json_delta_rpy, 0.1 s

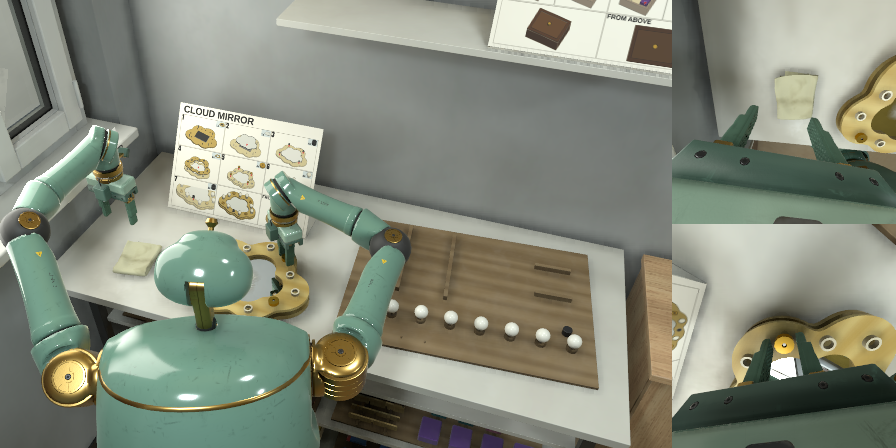R 603 -142 50, -1 -1 -100, -92 -40 1, 33. L 674 269 141, 0 -1 -100, -46 -89 0, 70. Base. Camera -585 -162 1163, 76 -7 -65, -7 -100 2

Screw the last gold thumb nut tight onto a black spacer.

{"right": {"position": {"x": -0.1, "y": 0.3, "z": 0.1}, "rotation": {"roll": 0.2, "pitch": 0.0, "yaw": 11.1}}}
